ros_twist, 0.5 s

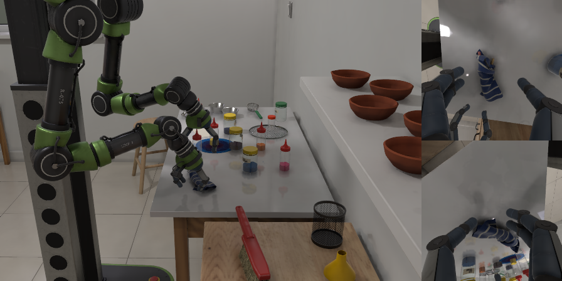R 340 -43 46, -3 34 -94, -94 32 14, 50, tips 0 -34 145, 12 33 146, -12 33 146. L 354 122 102, 0 -2 -100, 99 17 0, 94, tips 0 55 146, 12 -56 147, -12 -56 147. Base. Camera 507 -1347 728, -7 93 -37, 100 7 -1

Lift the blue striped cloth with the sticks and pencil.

right_twist: {linear: {x: 0.000, y: 0.000, z: 0.000}, angular: {x: 0.00, y: 0.00, z: 0.00}}
right_gripper: {position: 0.050}
right_thumb: {thumb_x: 0.000, thumb_y: 0.000, thumb_z: 0.000}
right_index: {index_x: 0.000, index_y: 0.000, index_z: 0.000}
right_middle: {middle_x: 0.000, middle_y: 0.000, middle_z: 0.000}
left_twist: {linear: {x: 0.014, y: 0.034, z: -0.026}, angular: {x: -0.30, y: -0.03, z: 0.00}}
left_gripper: {position: 0.074}
left_thumb: {thumb_x: 0.000, thumb_y: -0.019, thumb_z: 0.000}
left_index: {index_x: 0.000, index_y: 0.018, index_z: 0.000}
left_middle: {middle_x: 0.000, middle_y: 0.022, middle_z: 0.000}
cmd_vel: {linear: {x: 0.000, y: 0.000}, angular: {z: 0.000}}
